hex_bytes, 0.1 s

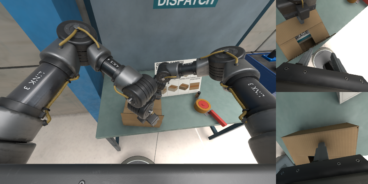R 73 621 405, -22 98 1, 98 22 -3, 0. L 64 514 231, 26 95 19, 68 -4 -73, 60. Base. Head 0 52. Camera 1588, 0 78 62, 100 0 0

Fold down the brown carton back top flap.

800800800800800800FF07DC8787F57C38418D873F800800800800800
